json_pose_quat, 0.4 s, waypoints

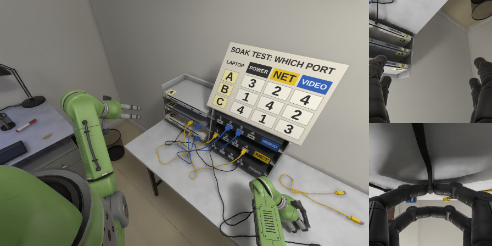R 512 -297 819, 13 -78 -62, 99 17 0, 5, tips 18 -10 130, 18 11 131, -18 5 129, -18 -5 129. L 498 519 1111, 71 25 -66, -34 94 0, 126, tips 19 74 147, 18 -74 147, -18 -74 147, -18 74 147. Base. Head 25 41. Camera 109 37 1538, 68 32 -66, 42 -91 0
{"right": {"position": [0.512, -0.297, 0.819], "rotation": [0.334, 0.580, 0.687, -0.283], "gripper": 0.005, "thumb": [0.018, -0.010, 0.130], "index": [0.018, 0.011, 0.131], "middle": [-0.018, 0.005, 0.129], "ring": [-0.018, -0.005, 0.129]}, "left": {"position": [0.498, 0.519, 1.111], "rotation": [0.404, -0.156, 0.899, 0.068], "gripper": 0.126, "thumb": [0.019, 0.074, 0.147], "index": [0.018, -0.074, 0.147], "middle": [-0.018, -0.074, 0.147], "ring": [-0.018, 0.074, 0.147]}, "base": [0.000, 0.000, 0.000], "head": [0.434, 0.721]}

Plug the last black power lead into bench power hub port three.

{"right": {"position": [0.511, -0.297, 0.842], "rotation": [0.334, 0.579, 0.687, -0.284], "gripper": 0.000, "thumb": [0.018, -0.005, 0.126], "index": [0.018, 0.001, 0.125], "middle": [-0.018, -0.002, 0.125], "ring": [-0.018, 0.002, 0.125]}, "left": {"thumb": [0.019, 0.073, 0.147], "middle": [-0.018, -0.073, 0.147]}, "head": [0.433, 0.722]}
